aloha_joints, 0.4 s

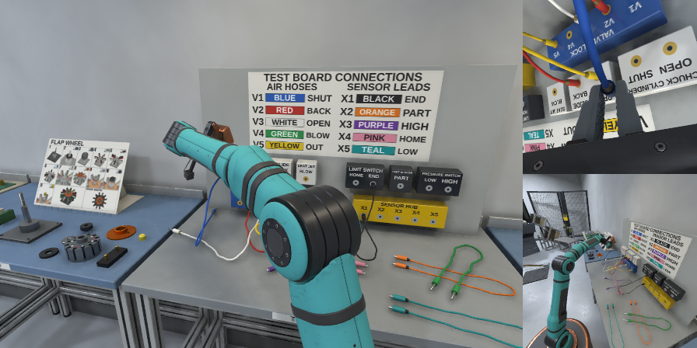R joints -41 19 72 -53 77 82, 809 414 240, 67 -45 -59, 55 83 1, 13. Base. Camera -167 163 563, 93 14 -33, 14 -99 -1
[-0.710, 0.328, 1.255, -0.927, 1.337, 1.426, 0.12, 0.000, 0.000, 0.000]

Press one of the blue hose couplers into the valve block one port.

[-0.706, 0.315, 1.312, -0.910, 1.267, 1.417, 0.00, 0.000, 0.000, 0.000]
